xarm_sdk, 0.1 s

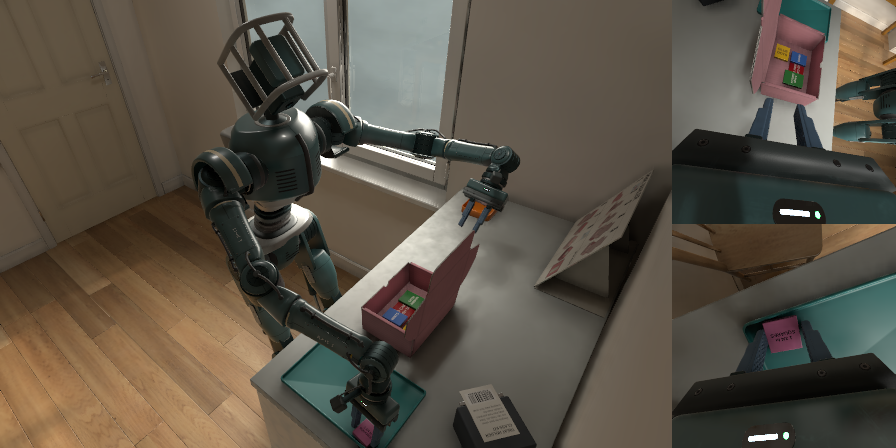R 615 -344 19, -2 -18 -98, -99 12 0, 48. L 547 219 214, -7 -70 -71, -99 -2 12, 30. Base. Camera 905 -724 920, -55 60 -59, 76 65 -4
right.set_servo_cartesian([614.7, -343.9, 19.4, -179.8, -10.6, -96.7])
right.set_gripper_position(372)
left.set_servo_cartesian([547.4, 219.1, 214.0, 170.6, -44.3, -82.4])
left.set_gripper_position(234)
base.move(0.0, 0.0, 0.0)

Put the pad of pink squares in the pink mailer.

right.set_servo_cartesian([616.6, -343.9, 19.4, -179.3, -10.6, -96.8])
right.set_gripper_position(63)
left.set_servo_cartesian([547.3, 219.3, 214.2, 170.6, -44.3, -82.4])
base.move(-0.1, 0.2, 0.0)
